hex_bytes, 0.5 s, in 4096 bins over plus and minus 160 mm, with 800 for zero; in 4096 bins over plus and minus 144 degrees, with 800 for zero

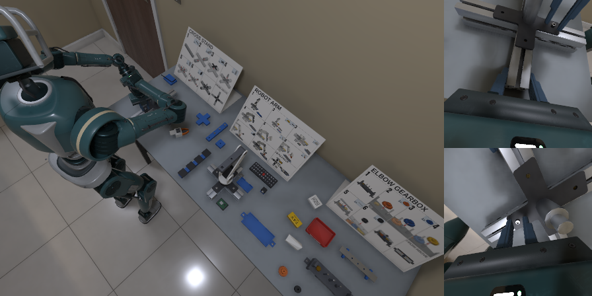R -369 1099 802, -1 100 0, 90 0 44, 21. L -422 1135 935, 52 68 -51, -70 0 -71, 40. Base. Camera 1158, 5 89 45, 100 -5 0

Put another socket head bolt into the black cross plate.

73F84E6307F081C80ED03800800800800800800BF3800800800
